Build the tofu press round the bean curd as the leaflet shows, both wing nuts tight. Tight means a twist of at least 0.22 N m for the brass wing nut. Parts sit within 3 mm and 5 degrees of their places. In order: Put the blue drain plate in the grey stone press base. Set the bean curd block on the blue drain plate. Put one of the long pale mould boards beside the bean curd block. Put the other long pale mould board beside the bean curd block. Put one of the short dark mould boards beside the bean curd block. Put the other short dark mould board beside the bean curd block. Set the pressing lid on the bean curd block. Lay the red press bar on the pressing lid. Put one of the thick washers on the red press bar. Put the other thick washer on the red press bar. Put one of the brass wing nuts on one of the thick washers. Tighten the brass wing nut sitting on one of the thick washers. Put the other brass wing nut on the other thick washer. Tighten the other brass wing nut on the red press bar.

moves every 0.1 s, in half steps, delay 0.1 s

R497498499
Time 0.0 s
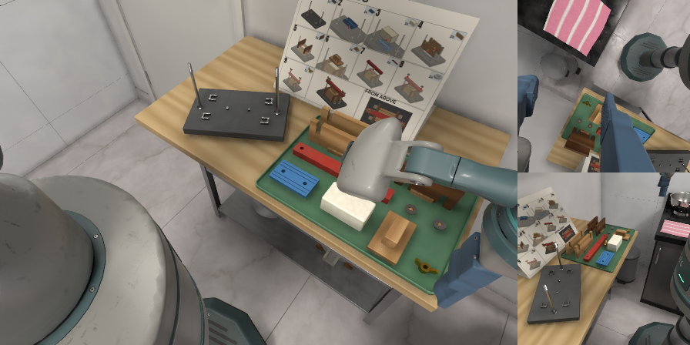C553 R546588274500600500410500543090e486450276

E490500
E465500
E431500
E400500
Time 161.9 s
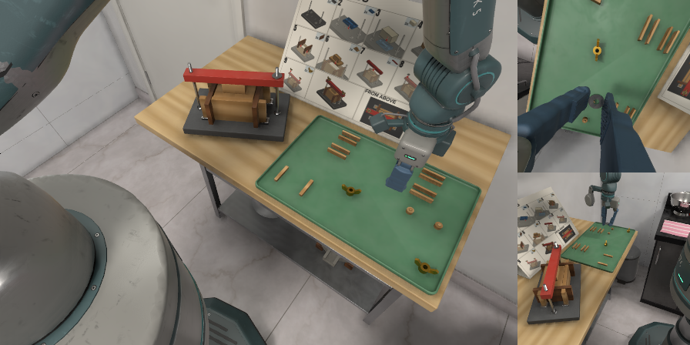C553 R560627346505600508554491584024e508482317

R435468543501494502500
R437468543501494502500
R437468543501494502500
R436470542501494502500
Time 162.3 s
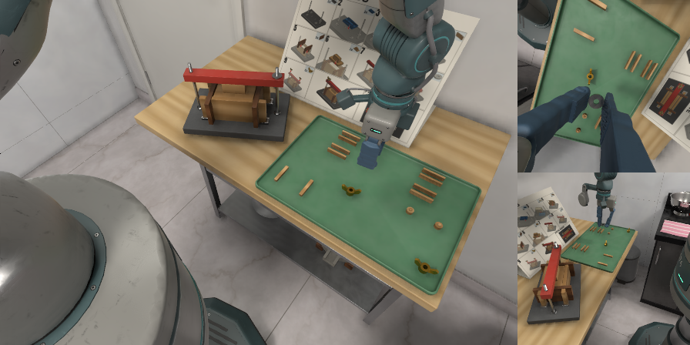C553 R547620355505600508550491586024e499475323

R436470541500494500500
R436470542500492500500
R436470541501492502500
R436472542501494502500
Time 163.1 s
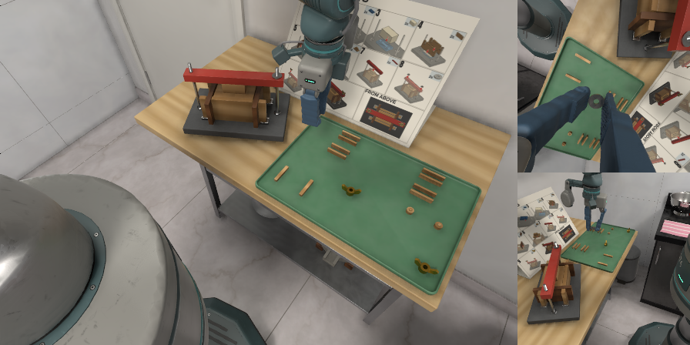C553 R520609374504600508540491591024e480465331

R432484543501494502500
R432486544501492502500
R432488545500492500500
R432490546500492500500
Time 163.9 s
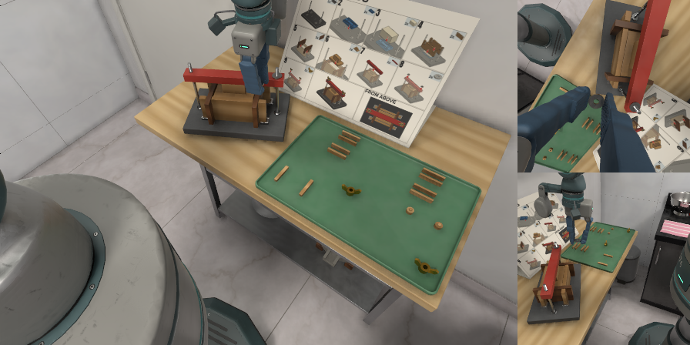C553 R491605394502600509530491595024e463463341

R434502544500492500500
R434502543500492500500
R434498544502492501500
R434498545502492501500
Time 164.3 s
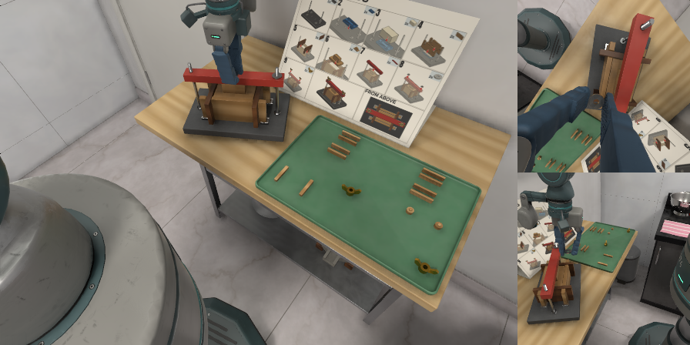C553 R477606404502600509525491596024e455465346

R435500544500494502500
R435500545500494500500
R434500544502492500500
R436500543502492502500
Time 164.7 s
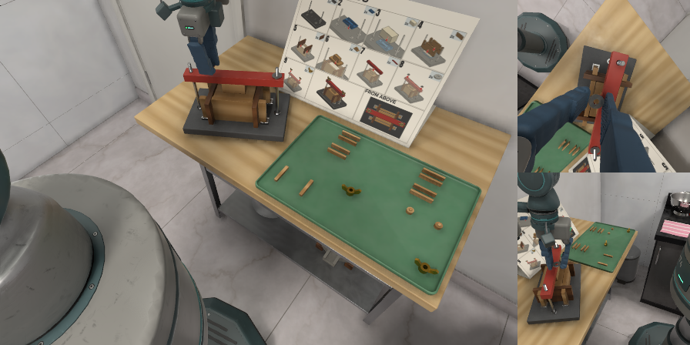C553 R463606415502600509520491598024e447468352

R444500536500494502500
R458498528500496502500
R478498514
hold
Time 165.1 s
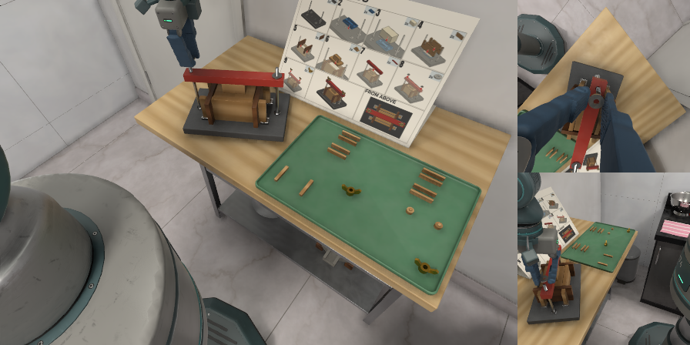C553 R452607422501600509516491598024e442470355

hold
R501496496
hold
hold
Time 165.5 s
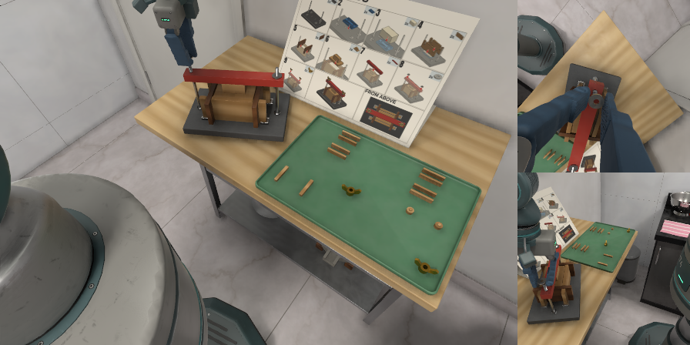C553 R452607422500600509516491598024e442470355

R501498496
R503498495
hold
hold
hold
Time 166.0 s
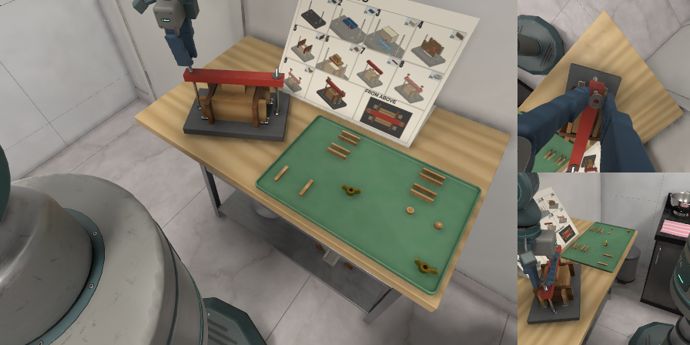C553 R452607422500600509516491598024e442470355

R501498496
R501502496
R499504496
R499504496
R499504496
hold
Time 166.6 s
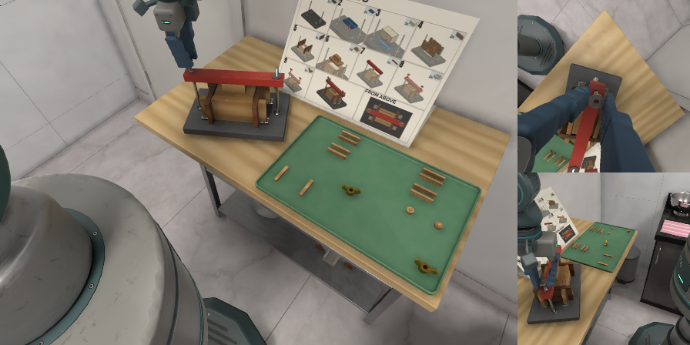C553 R452608422500600509516491598024e442471355

R500502498
hold
hold
hold
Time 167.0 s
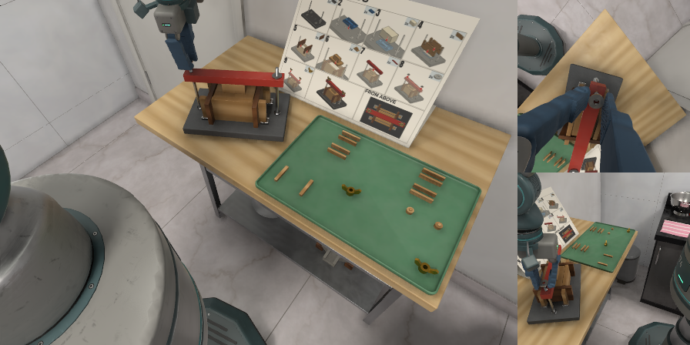C553 R452609422500600509516491598024e442471356

R502498498
hold
R502500498
R502502498
R501502496
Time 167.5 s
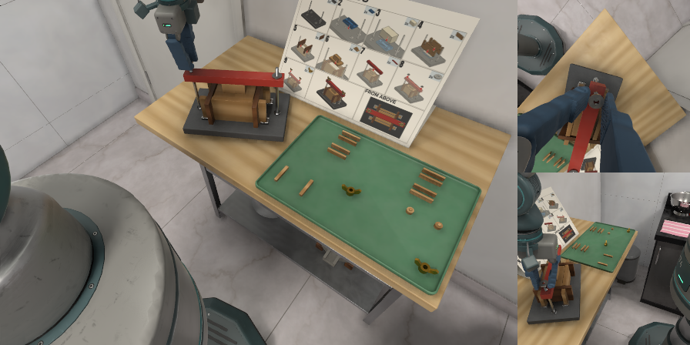C553 R452610422500600509516491598024e442472356

R499502496
R499502496
R500504498
R502502498
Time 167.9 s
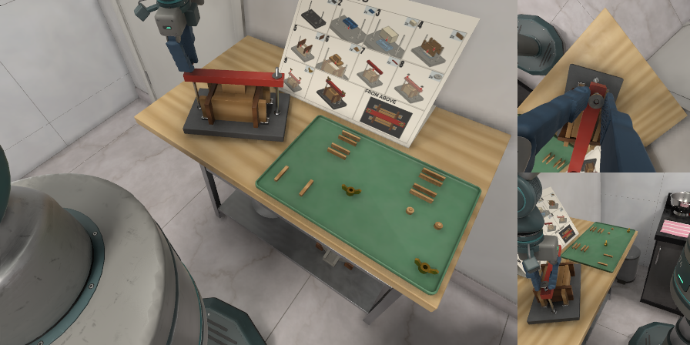C553 R452611422500600509516491598024e442472356

R502502498
R501502496
R499504496
R500504498
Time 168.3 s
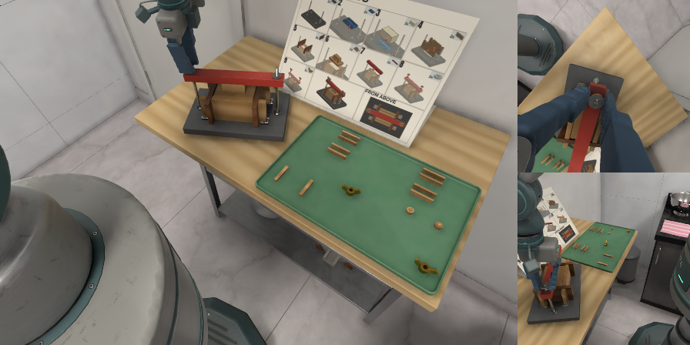C553 R452612422500600509516491598024e443473357

R502502498
R502502498
R501502496
hold
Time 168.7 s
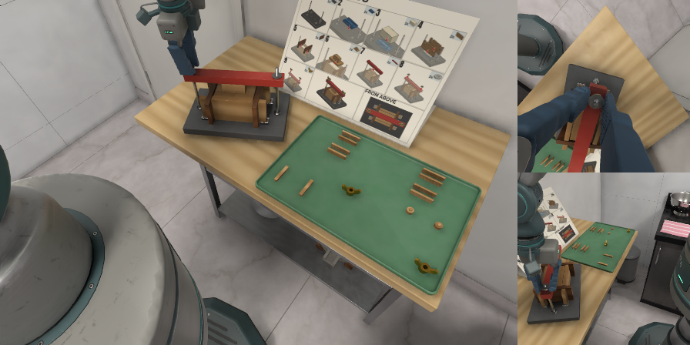C553 R452613422500600509516491598024e443474357

R500500498
hold
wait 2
R502498498500500500514
R502498498500500500509
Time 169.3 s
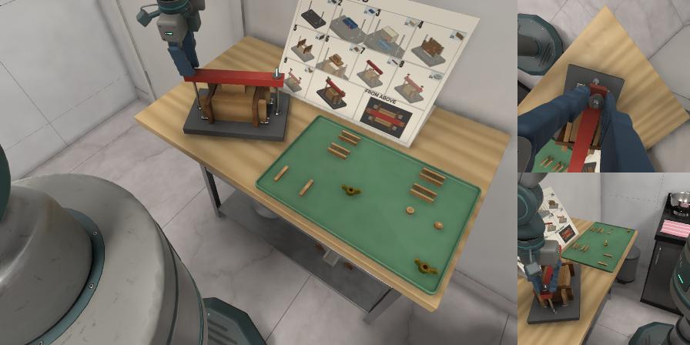C553 R452614422500600509516491598024e443474358

hold
R502496498
hold
hold
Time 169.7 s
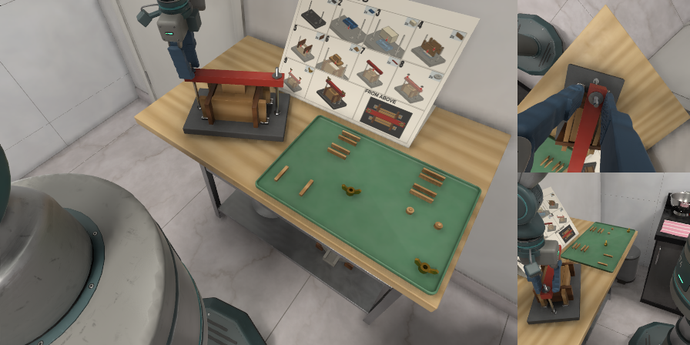C553 R452614422500600509516491598033e443474358

hold
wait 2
R500480498
R503460495500498500505
R515450483500492500500
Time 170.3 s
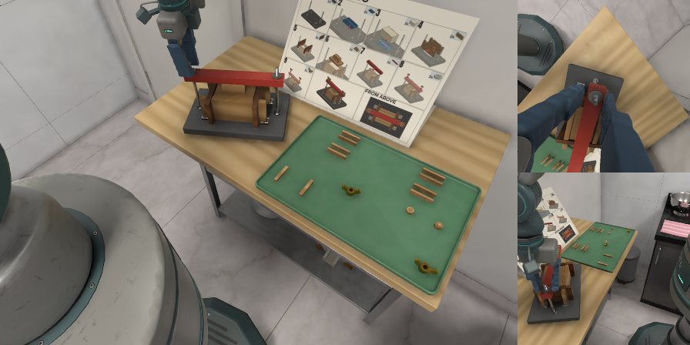C553 R452610422500600509516491598033e442471356

R531454467500486500506
R548472453498480500500
R558494441498476500504
R562508438496472500500
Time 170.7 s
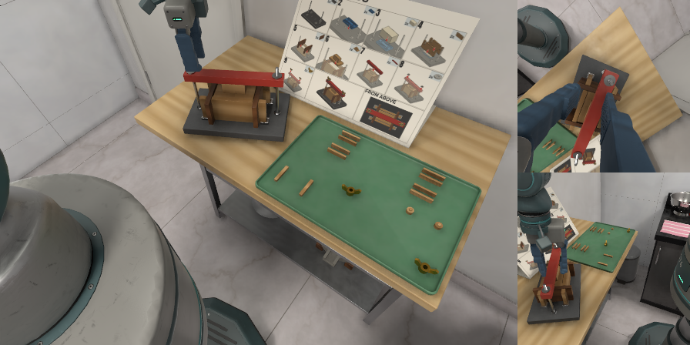C553 R461604413499600508502492600043e448465349

R563508439496472498504
R562508438498472498500
R562510437498472498503
R563512438496472499500
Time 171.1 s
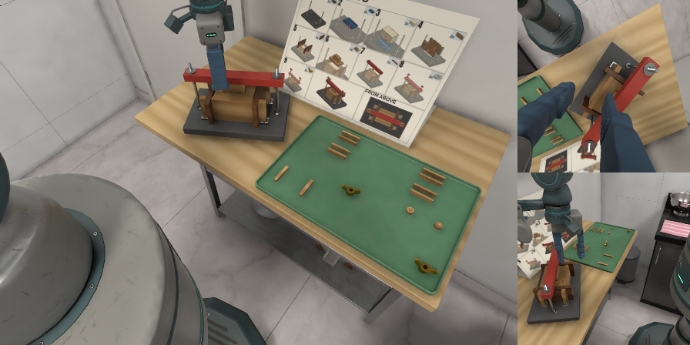C553 R475607400498600507480493598050e456464345

R563514439496472499500
R564516442499472498500
R563520444499472497500
R563524446496472499500
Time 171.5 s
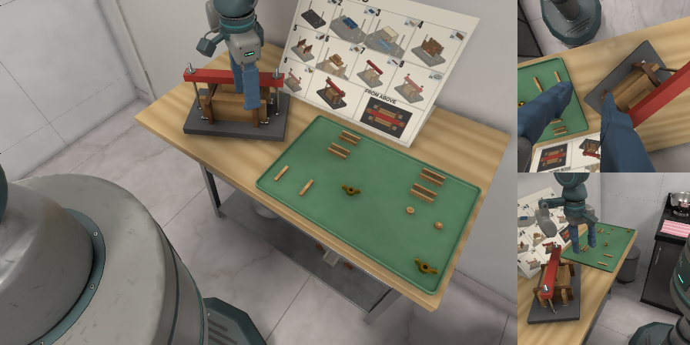C553 R489611388498600505460495592050e466465341

R562528446496472498504
R564528447499472497500
R565528447499472497500
R564528448497472498497
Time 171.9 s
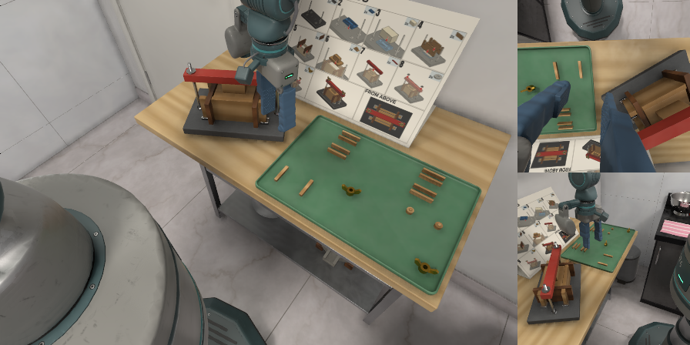C553 R503617376497600503442496581054e477469339

R565528451497472498500
R564530449500472497500
R562530449500472497500
R562530449497472497500
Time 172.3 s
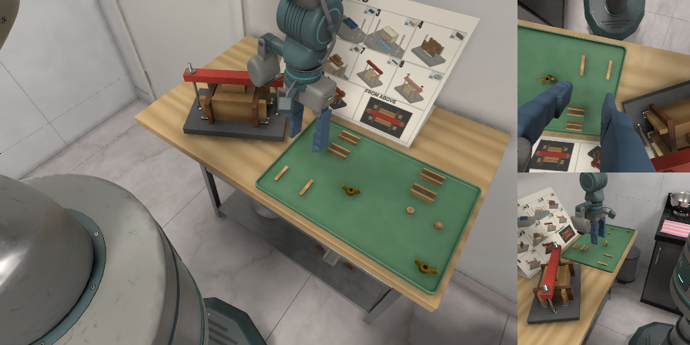C553 R517624366498600502425497567050e489474335

R564530451497472497500
R562530450497472497500
R561530451499474496500
R555540456500476496500
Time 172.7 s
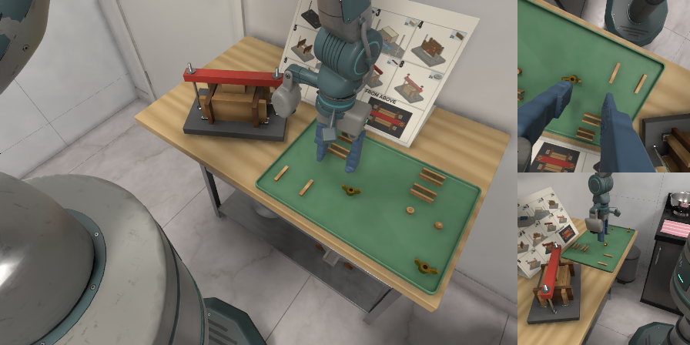C553 R531632355499600500413499550050e499481330

R545550462499480498500
R527550477499488498500
R508542489
R497522499
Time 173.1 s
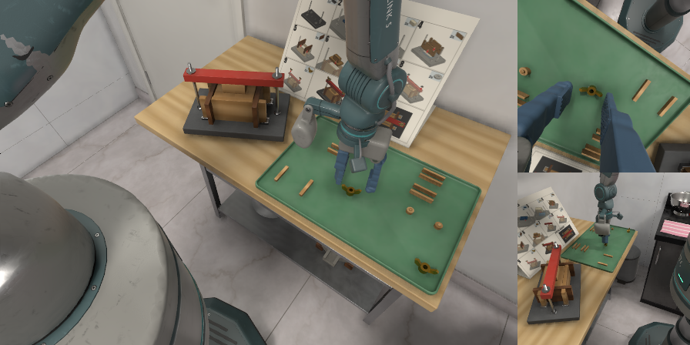C553 R538642350499600500409499541050e506490328

R496504500
hold
hold
hold
hold
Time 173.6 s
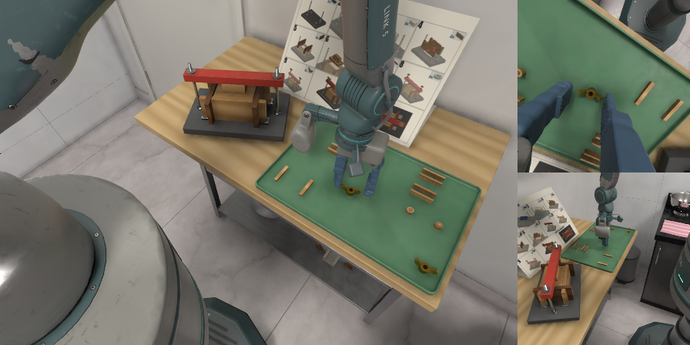C553 R538643350500600500409500541050e507491329

hold
R496498502
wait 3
R497498499
R497500499
R499504498
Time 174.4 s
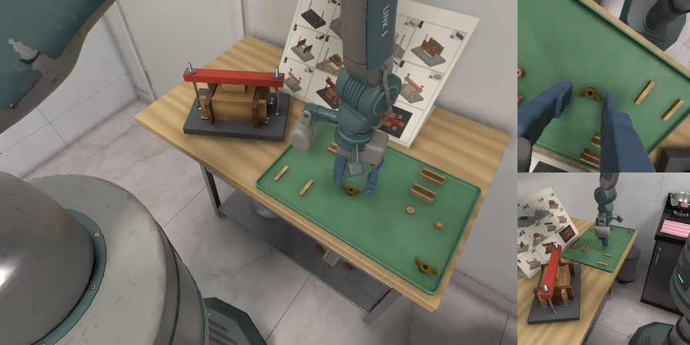C553 R537644350500600500409500541050e507491329

R501506497
R501506497
R499506498
R497506499
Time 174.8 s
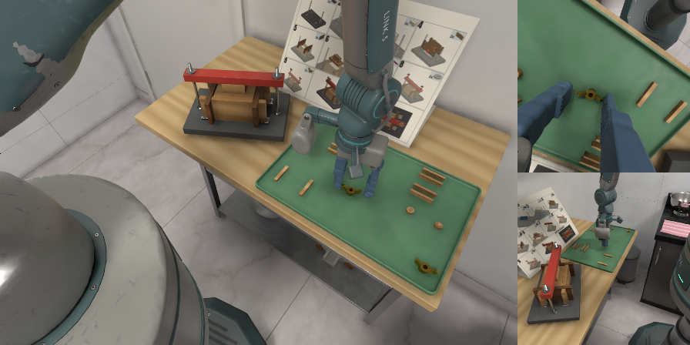C553 R538645350500600500409500541050e507493329

R497506499
R497506499
R497506499
R497506499
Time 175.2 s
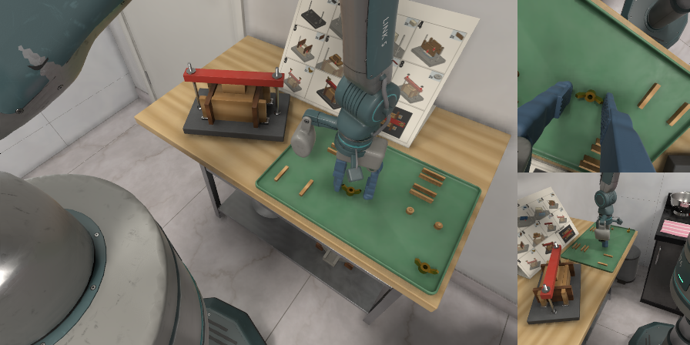C553 R538647350500600500409500541050e508495330

R497504499
hold
hold
hold
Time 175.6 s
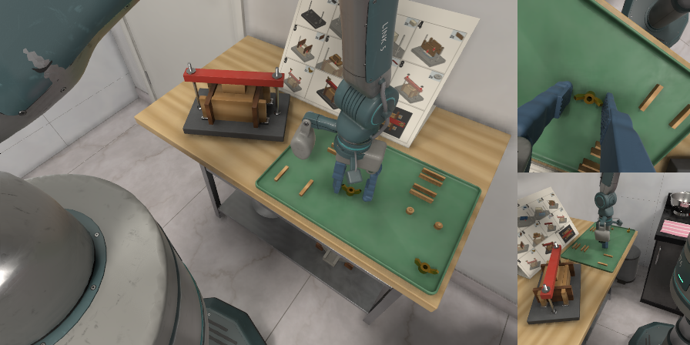C553 R538648350500600500409500541050e508495330

R498498501500500500491
hold
hold
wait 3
R497496499500500500492
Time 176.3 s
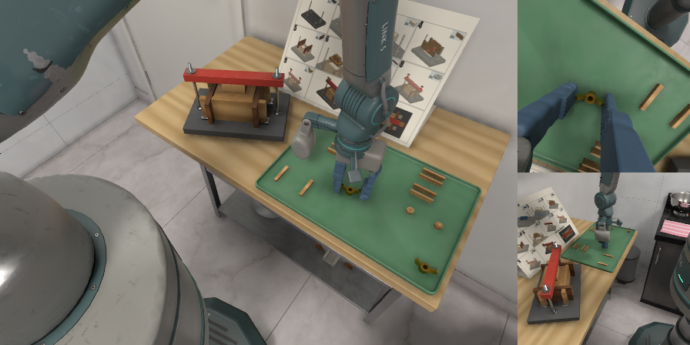C553 R538649350500600500409500541043e508496330

hold
hold
R497498499500500500504
hold
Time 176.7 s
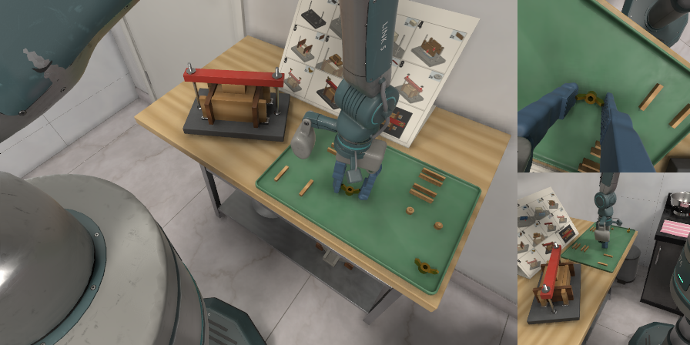C553 R538649350500600500409500541042e508496330

hold
hold
hold
R497484499500492500500
R496468500500482500500
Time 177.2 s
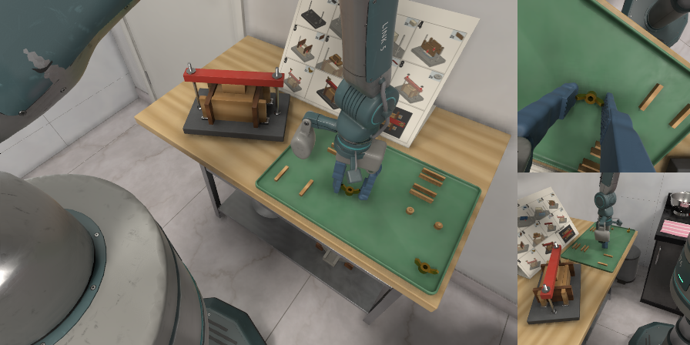C553 R538648350499600500408500539042e508495330

R493454505500474500500
R490450512500468500500
R486452521500466500500
R481458525500464500500
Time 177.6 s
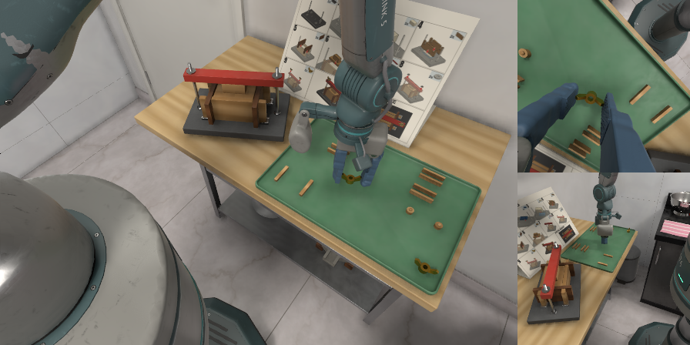C553 R536638353500600500402500517042e504487329

R479462530500464500500
R479462530500464500500
R479462529500464500500
R481462529500464500500
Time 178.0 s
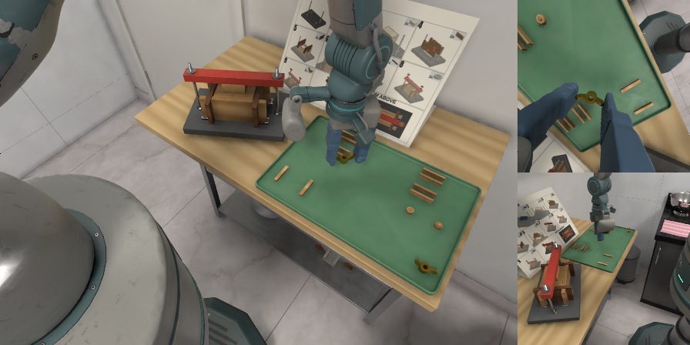C553 R532630359500600500401500490042e498481332

R481460528500464500500
R481460529500464500500
R478462530500464500500
R480462531500466500500
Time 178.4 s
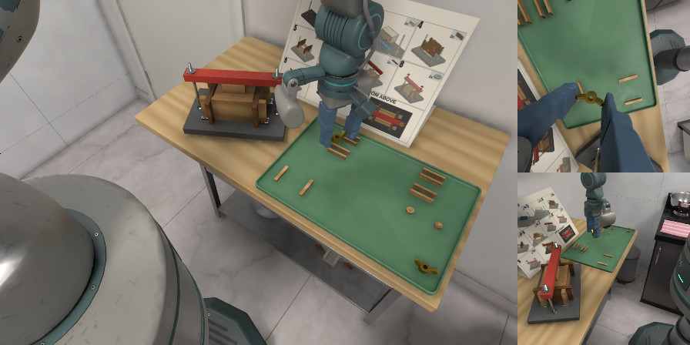C553 R528623366500600500407500463042e492476333

R479462531500466500500
R479462530502464501500
R479464530502464501500
R479464529500464500500
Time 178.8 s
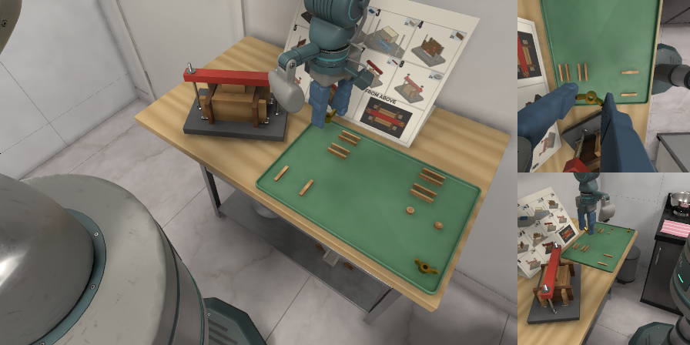C553 R524615373500600500420500440042e486472334

R480468530500464500500
R480470533500464500500
R479474533500466500500
R477476534500466500500
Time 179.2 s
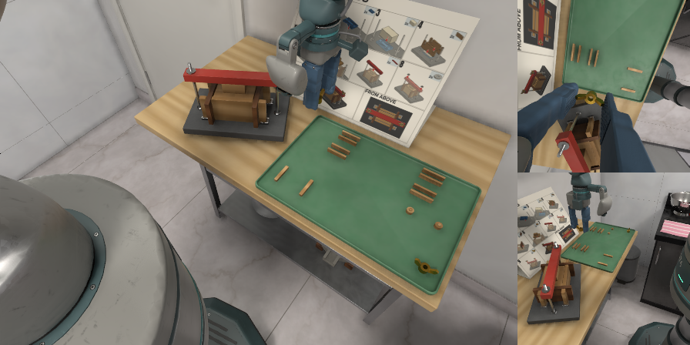C553 R520609380500600500439500421042e482469336

R476478534500464500500
R476480533500464500500
R476484535503464501500
R476486534503464501500
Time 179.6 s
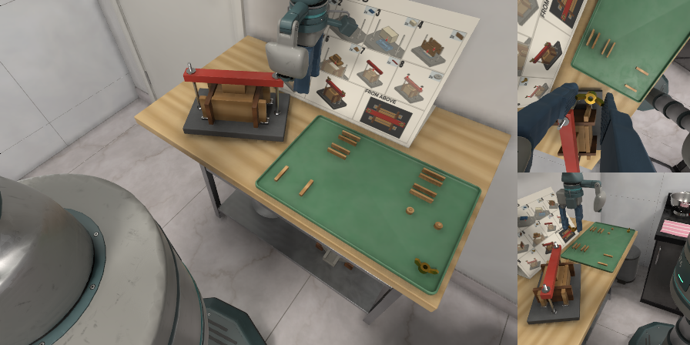C553 R515605387500600500463500407042e478468338

R477488535500464500500
R476492535500464500500
R474496535500464500500
R476496537502466500500
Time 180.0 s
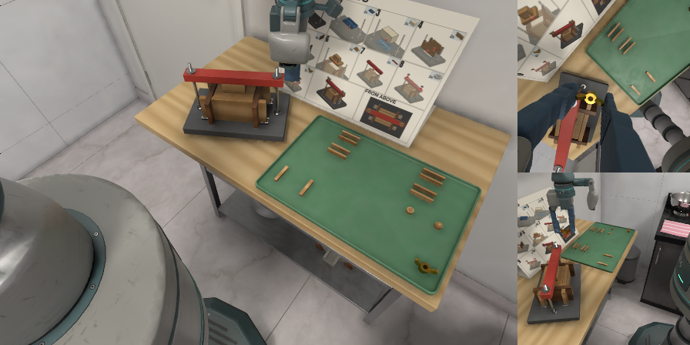C553 R511604395500600500489500401042e474469342

R476498537502466500500
R475500535500466500500
R479500530500472500500
R486500521502480500500
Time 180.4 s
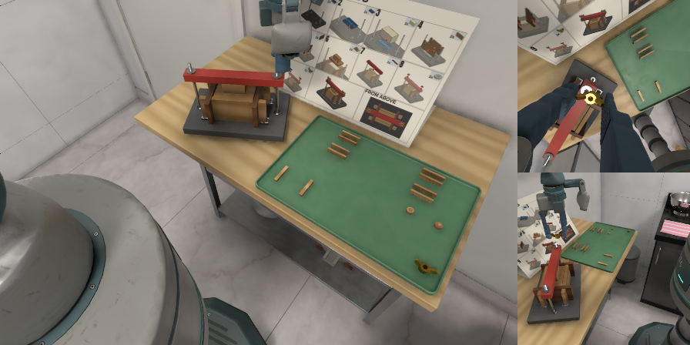C553 R506604403500600499514500401042e472472346

R493498509502490500500
hold
hold
R498498498500500500500
hold
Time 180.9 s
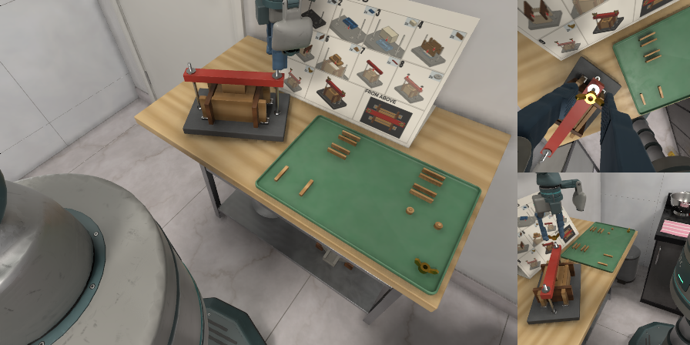C553 R505605404500600500518500402042e471472346

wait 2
R498500498
R498502500
R498502500
R498502500
R498502498
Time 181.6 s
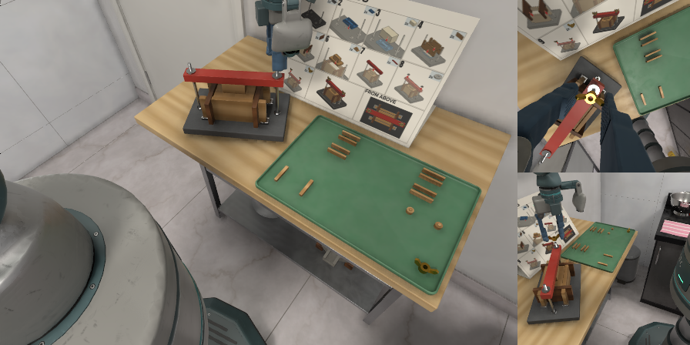C553 R505605404500600500518500402042e471473347

R498504498
R498504498
R498502498
R498502498
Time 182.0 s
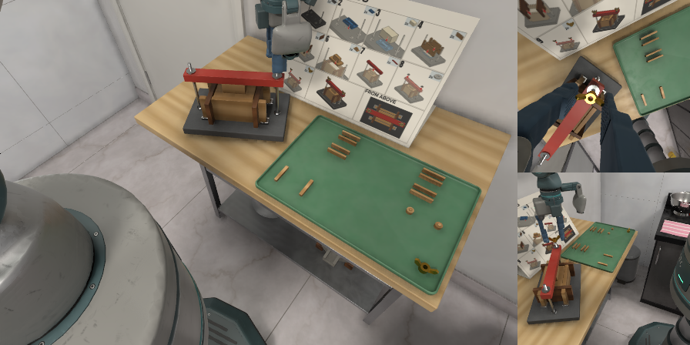C553 R505607404500600500518500402042e472473347

R498502498
R498504498
hold
R498502498
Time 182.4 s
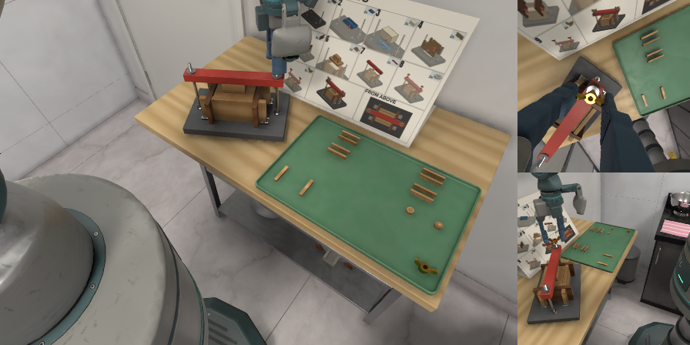C553 R505608404500600500518500402042e472474347

R498502498
R498504498
R498504500
R498504500
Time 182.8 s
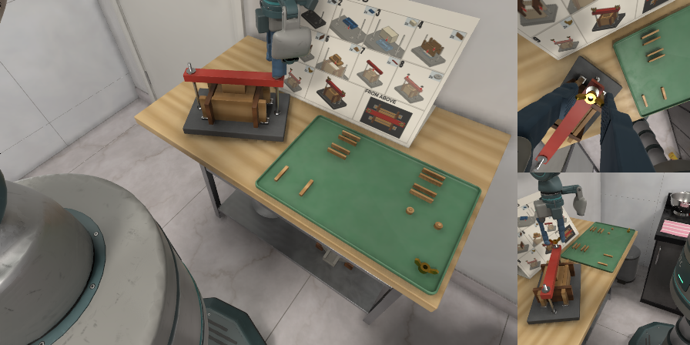C553 R505609404500600500518500402042e472475348

R498502498
R500502498
R500502498
R498502498
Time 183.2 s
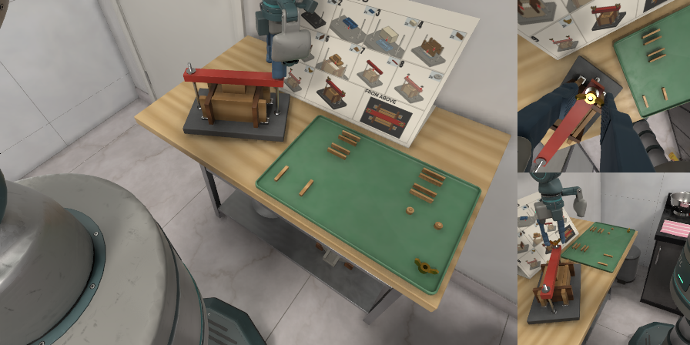C553 R505610404500600500518500402042e473476348

R498502498
R498502500
R498502500
R498502498
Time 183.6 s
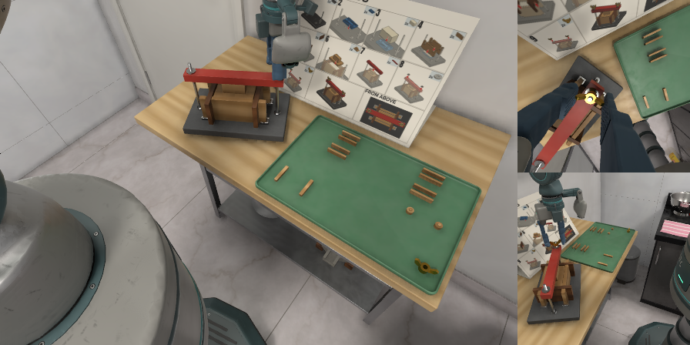C553 R505611404500600500518500402042e473476349

R498496498
hold
hold
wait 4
R496498497500508500500
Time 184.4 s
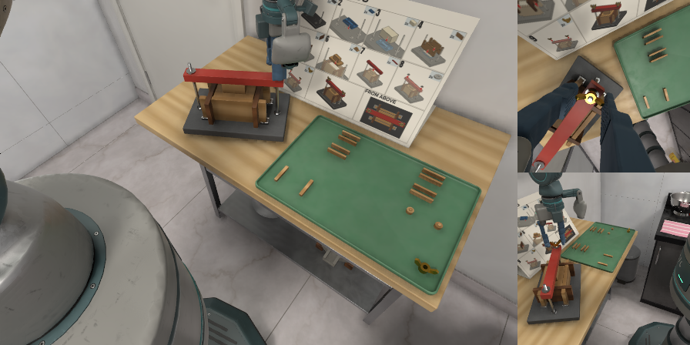C553 R505612404500600500518500402042e473476349

R496500497500518500500
R494502497500528500500
R492502497500534500500
R492502498500538500500
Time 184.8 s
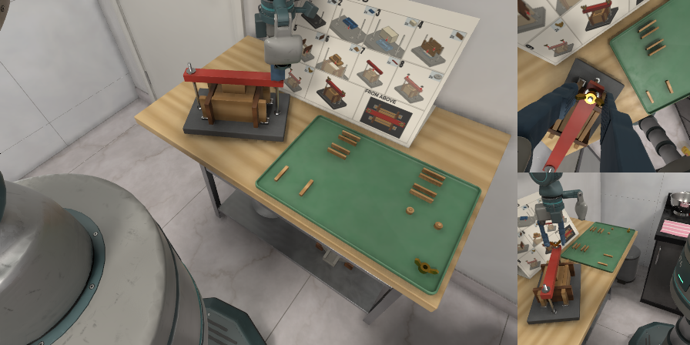C553 R504612404500600500499500400042e472476349

R490500498500540500500
R490500499500540500500
R492500499500538502500
R492500500500538502500
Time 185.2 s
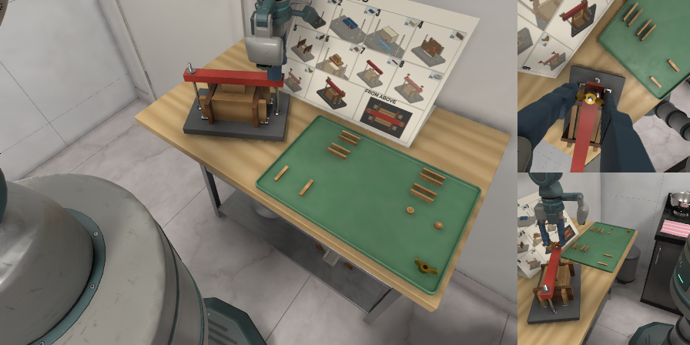C553 R503612405500600500471500404042e471476349

R492500500500538500500
R492500501498538501500
R492500502500538500500
R492500502500540500500
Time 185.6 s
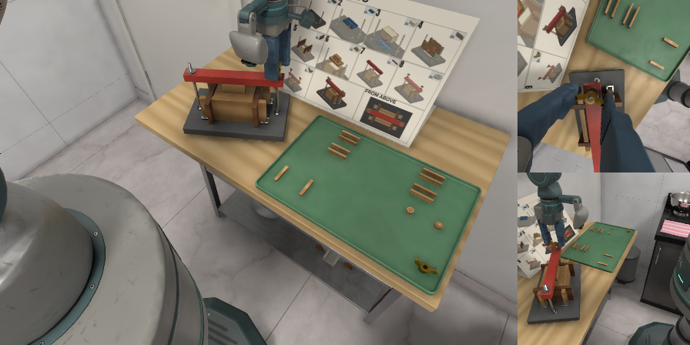C553 R501612405501600500445500417042e470476350

R492498503501540502500
R491500502501538502500
R491500502500538500500
R492498503500538500500
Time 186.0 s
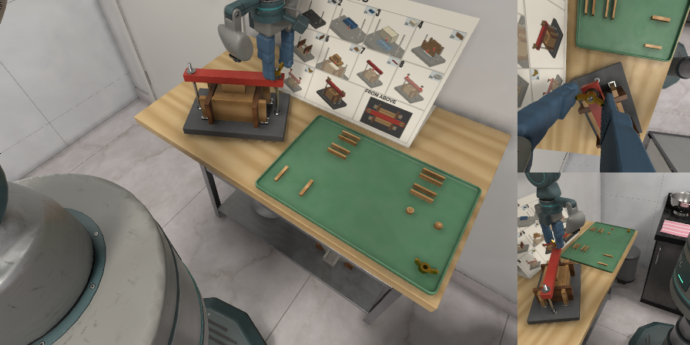C553 R500612406501600500423500437042e470476350

R493498502499538502500
R493500503500538503500
R493500503502538501500
R494500504500538500500
